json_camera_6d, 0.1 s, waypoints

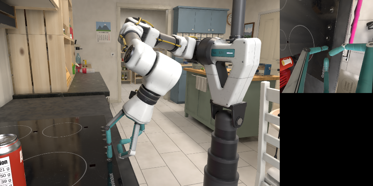R -86 183 596, -50 82 28, 85 53 -6, 8, tips 0 0 200, 13 8 146, -14 8 146. Camera 325, 1 -98 -22
{"arm": {"position": [-0.086, 0.183, 0.596], "rotation": [0.196, -0.211, 0.958, 0.845, 0.531, -0.055], "gripper": 0.008, "thumb": [0.000, 0.000, 0.200], "index": [0.013, 0.008, 0.146], "middle": [-0.014, 0.008, 0.146]}}

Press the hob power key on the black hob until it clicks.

{"arm": {"position": [-0.086, 0.196, 0.600], "rotation": [0.198, -0.210, 0.957, 0.847, 0.528, -0.059], "gripper": 0.008, "thumb": [0.000, 0.000, 0.200], "index": [0.013, 0.008, 0.146], "middle": [-0.014, 0.008, 0.146]}}
